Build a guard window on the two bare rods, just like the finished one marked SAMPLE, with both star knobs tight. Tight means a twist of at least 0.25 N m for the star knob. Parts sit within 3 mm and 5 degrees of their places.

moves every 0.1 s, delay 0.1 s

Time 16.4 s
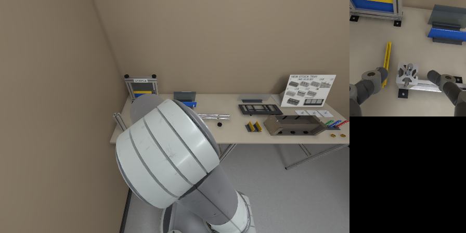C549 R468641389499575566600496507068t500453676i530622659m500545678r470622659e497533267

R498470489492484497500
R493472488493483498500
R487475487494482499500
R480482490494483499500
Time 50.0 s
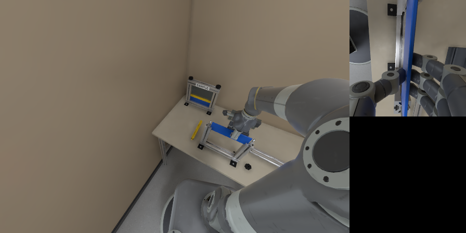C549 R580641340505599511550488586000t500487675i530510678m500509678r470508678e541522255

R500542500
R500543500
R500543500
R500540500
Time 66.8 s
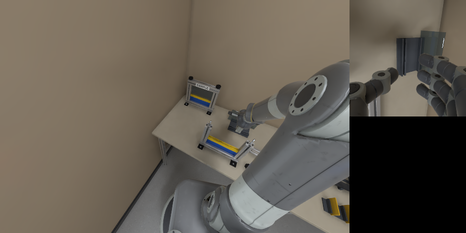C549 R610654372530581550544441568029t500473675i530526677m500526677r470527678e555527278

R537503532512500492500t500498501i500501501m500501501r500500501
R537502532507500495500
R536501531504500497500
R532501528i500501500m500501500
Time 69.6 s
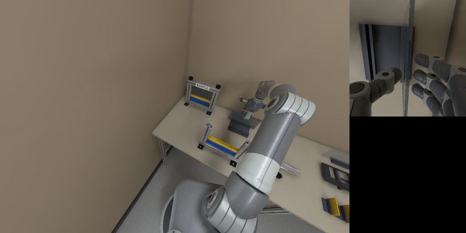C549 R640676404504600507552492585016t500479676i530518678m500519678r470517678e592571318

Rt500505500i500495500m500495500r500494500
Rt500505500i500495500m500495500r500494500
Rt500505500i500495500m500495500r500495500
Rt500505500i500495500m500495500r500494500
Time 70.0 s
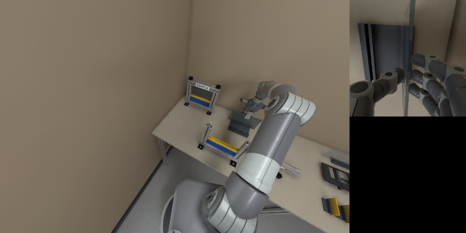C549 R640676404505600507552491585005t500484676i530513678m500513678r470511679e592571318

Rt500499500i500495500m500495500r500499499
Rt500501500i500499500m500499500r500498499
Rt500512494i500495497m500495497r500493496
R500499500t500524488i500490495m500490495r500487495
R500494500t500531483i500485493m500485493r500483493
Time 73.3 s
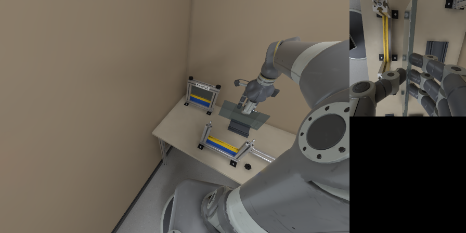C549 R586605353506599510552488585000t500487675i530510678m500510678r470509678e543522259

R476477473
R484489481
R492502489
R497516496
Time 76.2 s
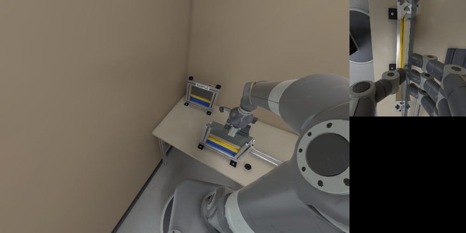C549 R576639342506599509551489585000t500487675i530510678m500510678r470509678e540522256

R500517500
R500511500
R500509499
R500508499
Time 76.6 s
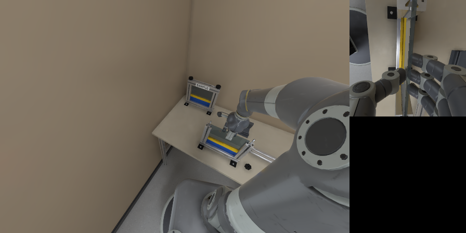C549 R576646342506599509551489585000t500487675i530510678m500510678r470509678e542522259

R500507500
R500504500
hold
hold
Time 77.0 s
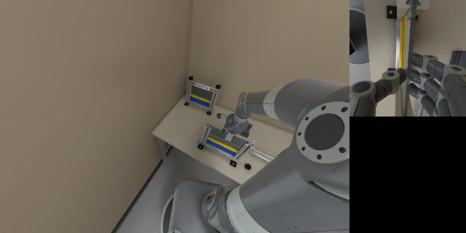C549 R576648342506599509551489585000t500487675i530510678m500510678r470509678e542522260

hold
Rt500521489i500488494m500489495r500488495
R500500500t500507497i500496498m500496498r500496498
Rt500499500i500501500m500501500r500501500
Rt500498500i500502500m500502500r500502500
Rt500497500i500503500m500503500r500503500
Rt500496500i500504500m500504500r500504500
Rt500487500i500512500m500512500r500514500
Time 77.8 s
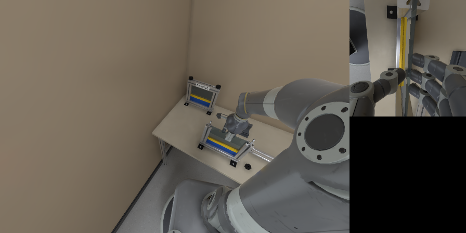C549 R576648342506599509551489585007t500483675i530514678m500513678r470513678e542522260

Ri500513500m500513500r500514500
hold
hold
hold
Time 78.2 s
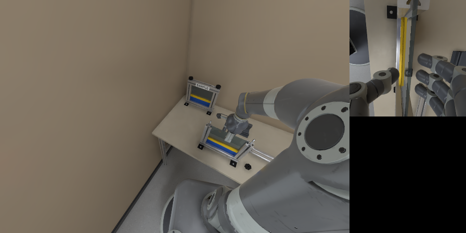C549 R576648342506599509551489585030t500472676i530526678m500526678r470526678e542522260

hold
hold
R500494500
R501486499
R505475497
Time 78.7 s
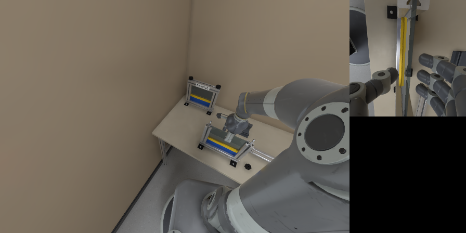C549 R576646342506599509551489585032t500471676i530527678m500526678r470527678e541522258

R512466494t500499500i500501500m500501500
R521464490500501500500
R530466486t500496500i500503500m500504500r500503499
R536471483499501500500i500503500e493501494
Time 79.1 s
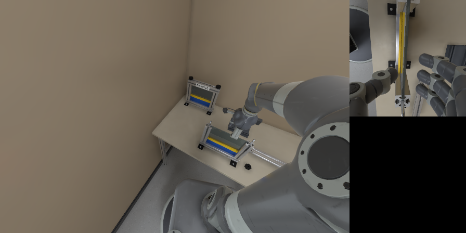C549 R581633339507599510551488585033t500471676i530527678m500527678r470527678e538522252

R540478482t500496500i500504500m500504500r500504500
R544486482501501497500t500496500i500504500m500504500r500505500
R546493481502502494500t500496500i500504500m500504500r500505500
R545501480503502492500t500495500i500505500m500505500r500505500
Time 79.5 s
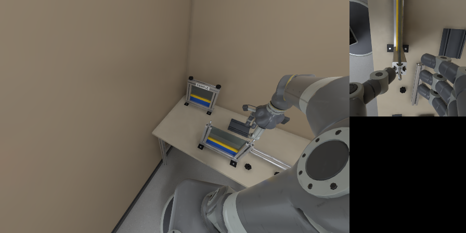C549 R598623332508599511552487584041t500467676i530531678m500531678r470531678e536522250

R544508482505501490500t500496500r500504500
R544515484505501488500t500495500i500505500m500505500r500505500
R542520485505502488500t500496500i500504500
R540526488506502488500t500494500i500506500m500505500r500505500
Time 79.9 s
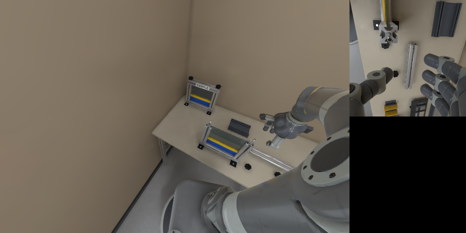C549 R619626324522596516551475582051t500462676i530536678m500536678r470536678e537522250

R538530489506502488500i500504500
R534534491506501488500t500496500i500504500m500504500r500504500
R532537493506501488500i500502500
R529540494505501489500
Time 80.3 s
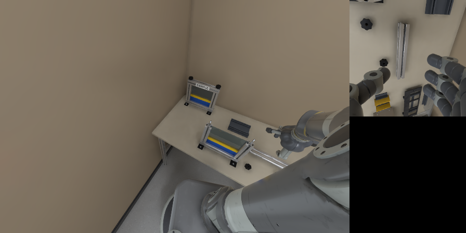C549 R638641318539589524547458578061t500457676i530542678m500541678r470541678e546522256

R528542495505501490500
R526543498
R523542499502500497500
R520539500
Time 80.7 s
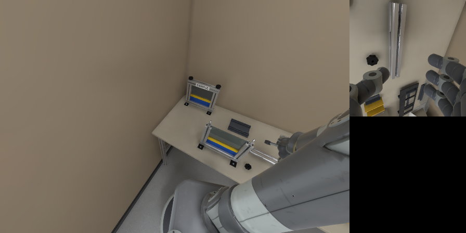C549 R649656317548583528543450575063t500456676i530542678m500542678r470542678e559525264

R516534502
R511525503
R507516503
R503507502
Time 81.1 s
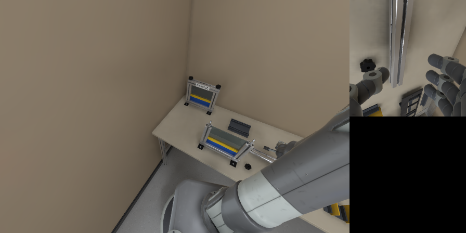C549 R656671317549582528542449575063t500456676i530542678m500542678r470542678e574531273

R500502501
hold
hold
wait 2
R502503501499500502500
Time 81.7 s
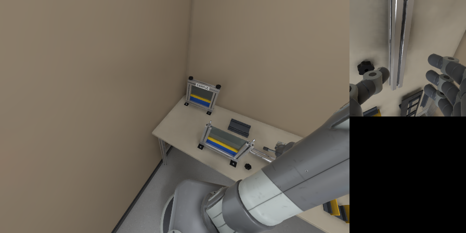C549 R657673318550582529542448575063t500456676i530542678m500542678r470542678e576532275

R504507503498500504500
R507510504496500508500
R508511505493500512500
R509512505492500515500e530513489
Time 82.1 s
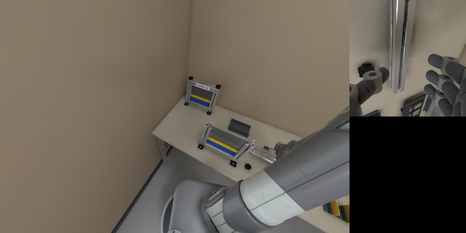C549 R659676319544586526545454576063t500456676i530542678m500542678r470542678e580534274

R509512506492500516500e534517489
R510512505492500516500
R509513505492500516500
R508516505492500516500
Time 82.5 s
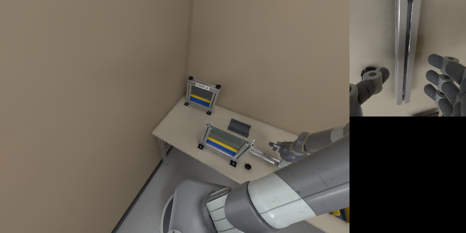C549 R662681321522596514554476581063t500456676i530542678m500542678r470543678e594541272

R507518504493500514500
R503522502496500508500t500504500i500498500m500498500r500498500
R500524501498500503500t500503500i500497500m500497500r500497500
R499521500t500511500i500488500m500489500r500489500
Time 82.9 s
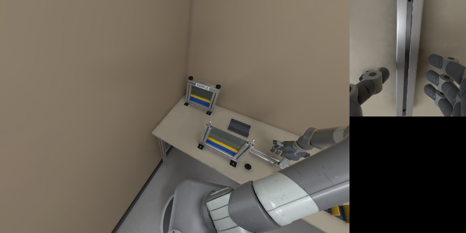C549 R664691322503600504557495582061t500457676i530542678m500542678r470542678e607554276

R500515500t500512500i500488500m500488500r500488500
R500507499t500512500i500488500m500488500r500488500
R500501500t500504500i500499500m500498500r500498500
Rt500511497i500494499m500494499r500495499
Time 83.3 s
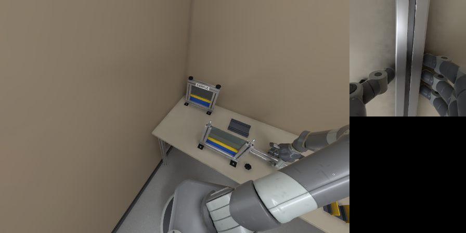C549 R664697322502600504557496582038t500468676i530529678m500530678r470530678e609556277

Rt500521493i500489497m500489497r500490497
Rt500530487i500483495m500484495r500484495
hold
Rt500529488i500483495m500484495r500484496
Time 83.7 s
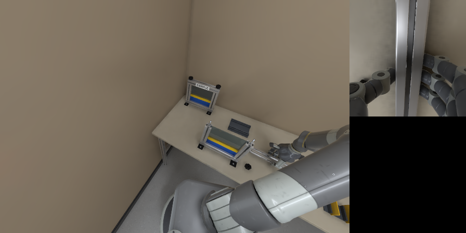C549 R664697322503600504557495582033t500471675i530528678m500528677r470528677e609556277

R500498500
R500492500
R500484500
R500473500
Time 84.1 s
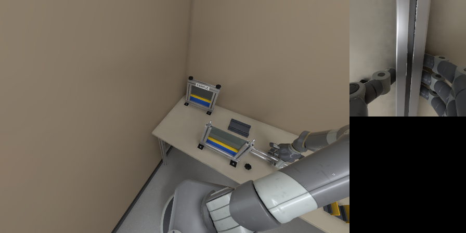C549 R664695322503600504557495582033t500472675i530528678m500528677r470528678e608555277

R500464500
R500467500
R500477500
R499489500
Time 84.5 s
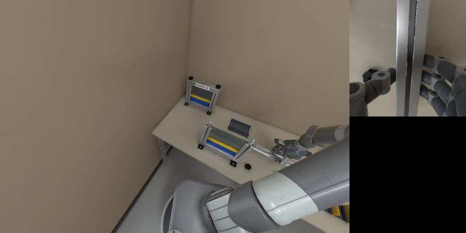C549 R664683322503600504557495582033t500472675i530528678m500528677r470528678e603549274

hold
hold
R500497500
R500496500
R497492502
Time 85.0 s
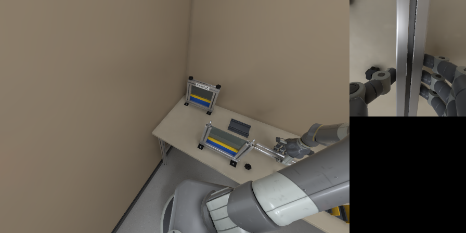C549 R664681322503600504557495582033t500472675i530528678m500528677r470528678e602548274

R492486506
R483476511
R476467516
R471462518
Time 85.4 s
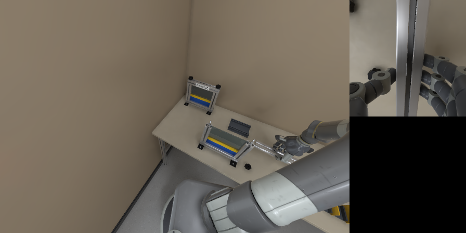C549 R660676325503600504557495582033t500472675i530528678m500528677r470528678e598545274

R468461518500499500500
R466461517500499500500
R464461517500499500500e471482493
R463462516
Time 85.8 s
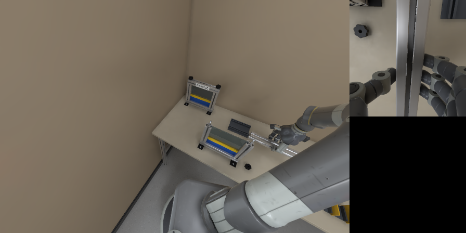C549 R645658334504600504556494583033t500472675i530527678m500528677r470528678e582534273

R463463514500499500500
R461464513
R460464512
R458466511500499501500
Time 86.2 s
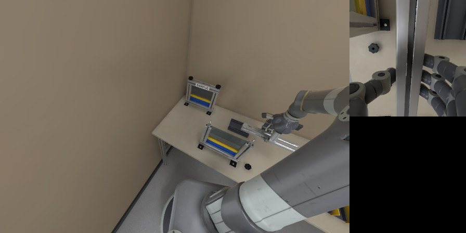C549 R628643340504600505555494583033t500472675i530527678m500528677r470528678e567528269

R458467509
R456469507500499501500
R454471506
R453473504500499500500
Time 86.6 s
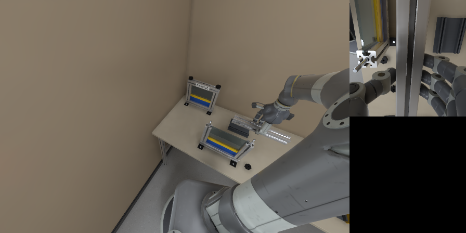C549 R612631344504600505554494584033t500472675i530527678m500528677r470528678e556524266

R452476501
R452481498t500527489r500484495
R453487495
R459494494500499501500
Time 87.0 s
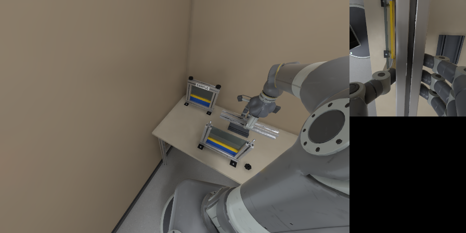C549 R591621345504600505553493584033t500472675i530527678m500528677r470528678e542522259

R467501493
R481507495
R492509497
R498505499
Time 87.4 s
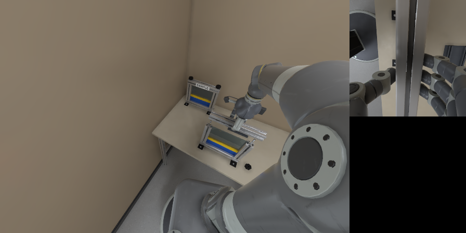C549 R576623342504600506552493585033t500472675i530527678m500528677r470528678e534522253

hold
hold
R500501500499500500500
R500504500
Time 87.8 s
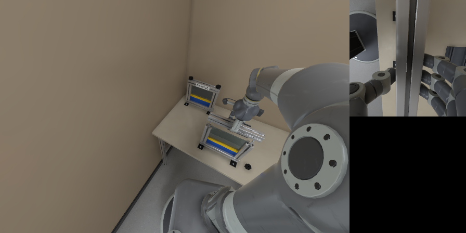C549 R576624342504600505552494585033t500472675i530527678m500528677r470528678e535522254

R500506500
R500506499
R500508499
R500509499
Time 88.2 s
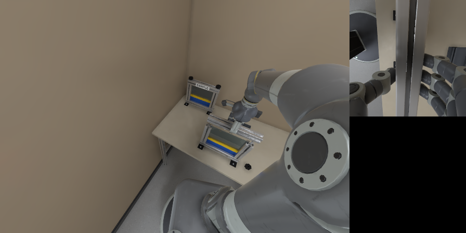C549 R575627342504600504552494585033t500472675i530527678m500528677r470528678e536522255

R500506499
hold
hold
R500497500
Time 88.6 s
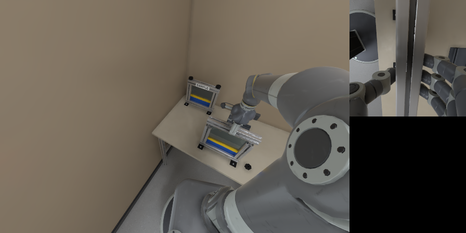C549 R575631342504600504552494585032t500472675i530527678m500528677r470528678e537522256

R500498500
R500502500
R500506500
R500511500
R499514499
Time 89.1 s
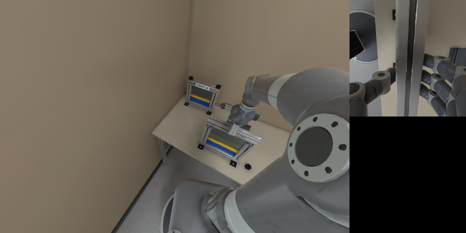C549 R576633342504600504552494585032t500472675i530527678m500528677r470528678e538522257

R500512499
R500507500
R500505500
R500504499
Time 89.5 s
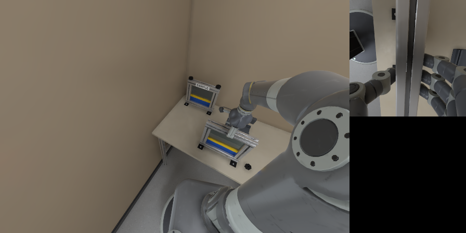C549 R575638342503600504552495585032t500472675i530527678m500528677r470528678e540522258

R500502499
hold
hold
R500501500t500516495i500494499m500488498r500494498
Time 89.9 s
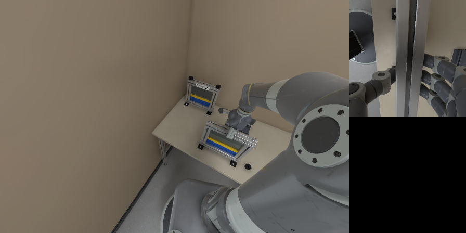C549 R576640342503600504552494585032t500472675i530527678m500528677r470528678e541522259

Rt500503504i500509503m500505504r500513505
Rt500471509i500560501m500531506r500553503
Rt500445504i500578491m500548504r500583488
Rt500441498i500580476m500553497r500572481
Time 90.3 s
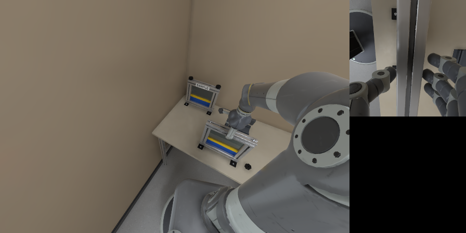C549 R576640342504600505552494585060t500460681i530559684m500544683r470558684e541522259

Rt500457493m500536494r500540482
Rt500480494i500521487m500519494r500516490
Rt500491496i500508493m500507497r500513490
Rt500494497i500504497m500503499r500510492
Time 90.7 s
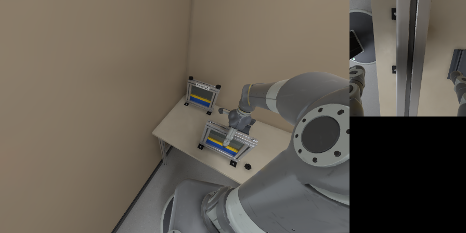C549 R576640342504600505552494585152t500411677i530622659m500589678r470618663e541522259

R500497500t500497499r500507494
R500491500
R503489498
R508493495500501500500
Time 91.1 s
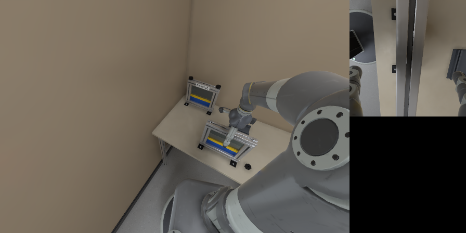C549 R576637342504600505552494585152t500407676i530625657m500591678r470624657e540522258

R517499490501504500500t500502501m500496502
R527504484503508501500t500510503i500497502m500484505r500496504
R533507478505512501500t500507500i500500499m500493500r500501500
R535507475506515501500t500509499i500501499m500492498
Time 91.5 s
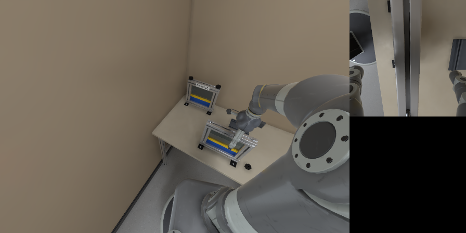C549 R587639335503600509562491578142t500414678i530622659m500580681r470623658e538522256

R534507474506516502500t500507498m500496497
R533507473506517502500t500507498m500493498
R532507472506517502500t500507499m500490499
R531507471506516502500t500508499m500489499
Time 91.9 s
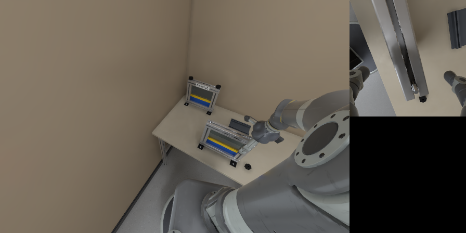C549 R600641325503599516578487561129t500422676i530625657m500574678r470624658e538522254

R531508472506516502500t500508500m500488500
R530511472506517503500t500507500m500487501
R527518475506517504500t500507500m500487501
R523527481506516504500t500508500m500488500
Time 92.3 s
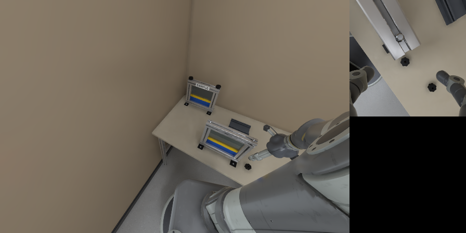C549 R613646313504597525592487538106t500430676i530625657m500559678r470624658e540522254

R517534491506514503500t500509500m500489500
R510537501505511503500t500509500m500488500
R504533505503508502500t500509500m500489500
R501524506t500510500m500495500e522504505
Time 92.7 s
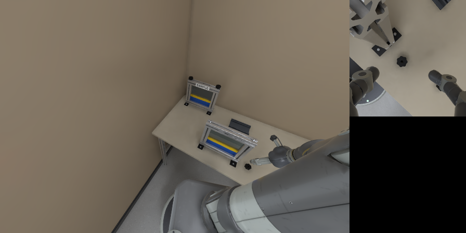C549 R620661310503595532598491519083t500439676i530625657m500545678r470624658e554523258

R500512504501501499500t500510500m500496500
R500504502t500509500
Rt500511500
Rt500502499m500495499
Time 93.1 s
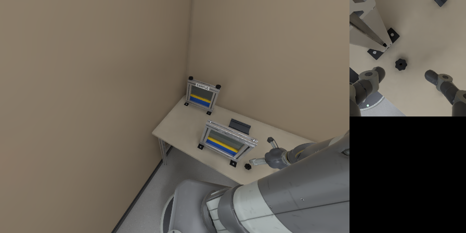C549 R620665311504594533598490516068t500449676i530625657m500540678r470624658e561525260

Rt500511498i500496504m500480495r500498502
Rt500505500i500499500m500500499r500501499
R503502500499500500500i500500499m500505501
R507506500498500500500i500502498
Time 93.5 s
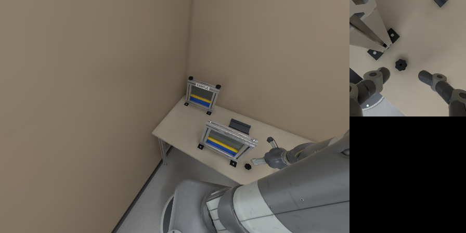C549 R620666311504595532598490516053t500458676i530623658m500534677r470623658e561525260

R509515501494500501500t500501500
R508524502490500501500
R502531504486500501500
R495534504484500502500
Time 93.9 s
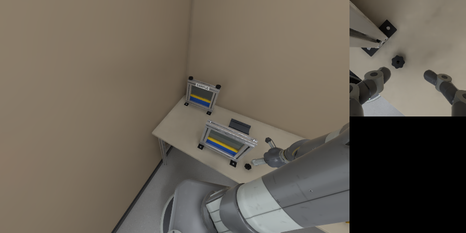C549 R623674312503597522598493517057t500458676i530625657m500539678r470623658e568527264

R492535504485500501500
R491534504487500501500m500499500
R493531502491500500500t500502500m500497500r500501499
R497527501t500507499i500496504m500489498r500499501
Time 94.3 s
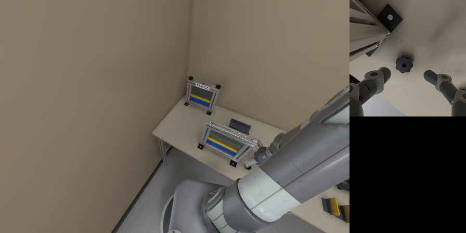C549 R620691313500600501598500518056t500459676i530625657m500538678r470623658e579536284

R499521500t500508500i500501500m500492500r500502498
R500515499t500512500m500489500r500502498
R500509500t500511501i500501499m500497501
Rt500504500m500496500
